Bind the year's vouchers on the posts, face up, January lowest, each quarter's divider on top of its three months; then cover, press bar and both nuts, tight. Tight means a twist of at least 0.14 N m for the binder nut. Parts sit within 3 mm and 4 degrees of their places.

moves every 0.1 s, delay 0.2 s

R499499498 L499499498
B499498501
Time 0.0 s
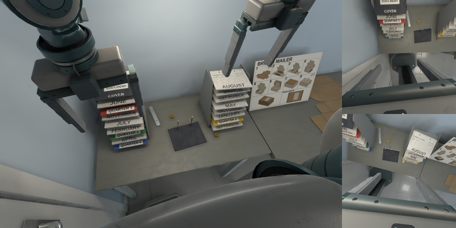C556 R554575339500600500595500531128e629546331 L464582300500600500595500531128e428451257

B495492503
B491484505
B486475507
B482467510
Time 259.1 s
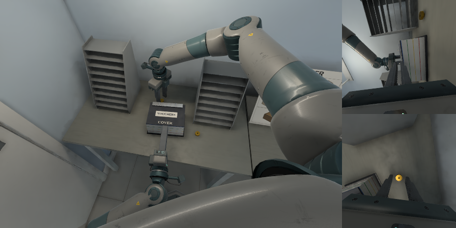C556 R487675392500600500558500581045e554565360 L493652334510500600500600500011e413653225

R500506499
R500503499
hold
hold
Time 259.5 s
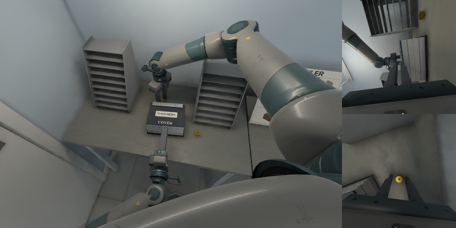C556 R487678392500600500559500581045e553568360 L493652334510500600500600500011e413653225

hold
R501499499500500500487
hold
hold
hold
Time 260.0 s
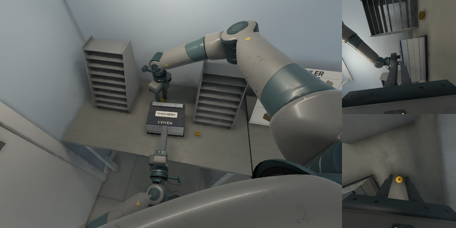C556 R487678392500600500558500581032e553568359 L493652334510500600500600500011e413653225

R500498499500500500468
hold
hold
hold
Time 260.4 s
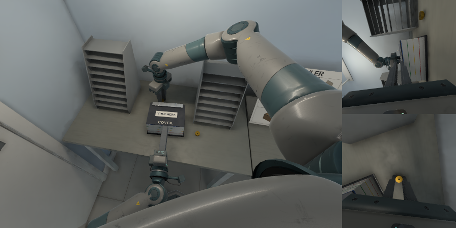C556 R487678392500600500558500581024e553568359 L493652334510500600500600500011e413653225

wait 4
R500494499 L503497500
R499488499 L506495501
R499479498 L509494503
R499472497 L511495506
R499465495 L512497509
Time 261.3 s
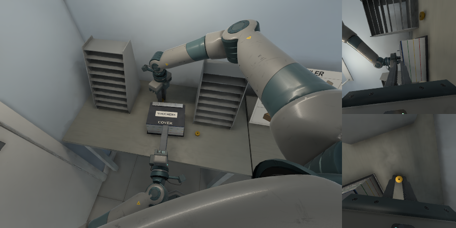C556 R487676392500600500558500581024e554566360 L495651334510500600500600500011e415653225

R498461494 L513499512
R498457493 L513499513
R498457492 L514499513
R496461488 L513499513
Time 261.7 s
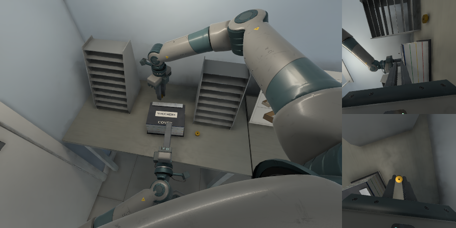C556 R486666391500600500558500581024e556560361 L498650337510500600500600500011e418654228

R495467485 L513500512
R494476481 L509501509
R494484477e499486500 L506502504
R493490474 L502503501e500500506
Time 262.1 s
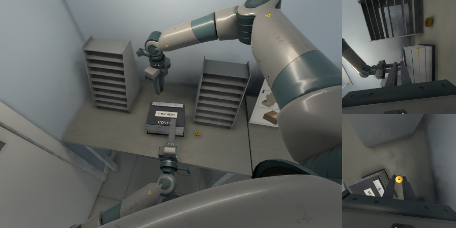C556 R485651387500600500558500581024e559550361 L504650343510500600500600500011e425655232

R492494471500500500500 L501503499
R491496469 L500503499
R491496470 L500503499
R494497479
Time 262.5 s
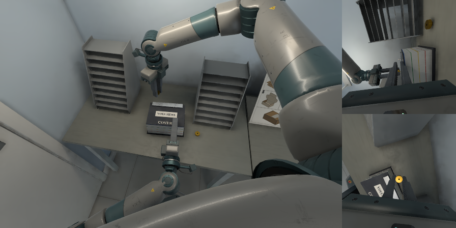C556 R483648379500600500559500581024e559547361 L505651344510500600500600500011e425654234

R497499489
hold
hold
hold
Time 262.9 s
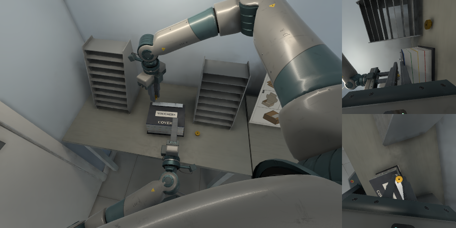C556 R481647372500600500559500581024e558546361 L505651344510499600500600501010e425654234

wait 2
R504498496
R509498492
R512499490 L500503499
R513499491
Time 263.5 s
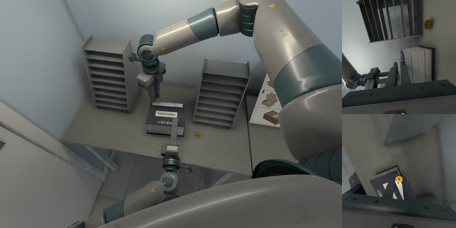C556 R481648371500600500559500581024e558546361 L505651344510499600500600501010e425654234

R510499492
R507499494 L500503500
hold
hold
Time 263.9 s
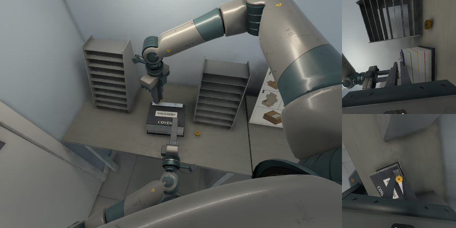C556 R485647368500600500559500581024e563546361 L505651344510499600500600501010e425654234

hold
L499503499
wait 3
R500500500
R501502500
R501503500
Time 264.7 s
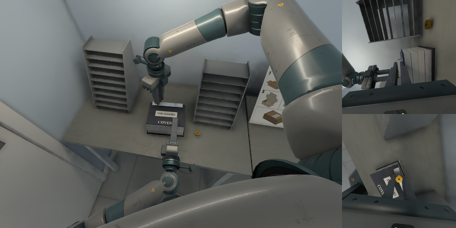C556 R486647368500600500559500581024e563546361 L505651344510499600500600501010e425654234

R501503500
R500503499
R500503499
R499503499
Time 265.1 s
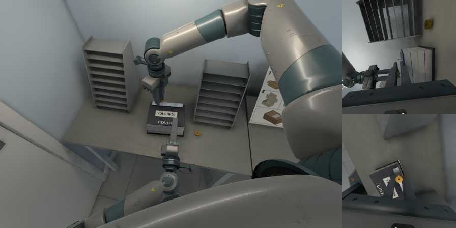C556 R486648368500600500559500581024e563546361 L505651344510499600500600501010e425654234

R499503499
R500503499
R500503499
hold
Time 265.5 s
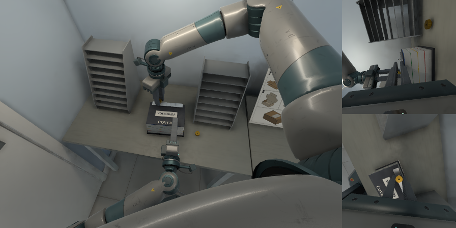C556 R486650368500600500559500581024e563547361 L505651344510499600500600501010e425654234

hold
L500503499
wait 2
R500501500
R500502500
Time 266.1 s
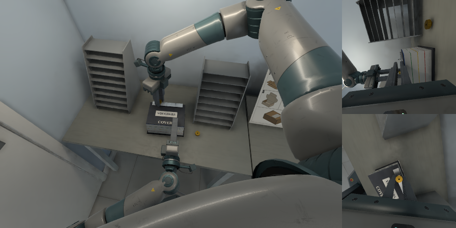C556 R486651368500600500559500581024e563548361 L505651344510499600500600501010e425654234

R500502500
R500503500e497500500
R500505500
R500506500
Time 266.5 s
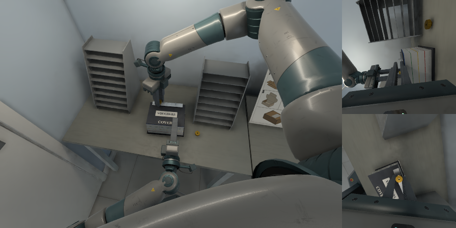C556 R486651368500600500559500581024e563548361 L505651344510499600500600501010e425654234

hold
hold
hold
hold
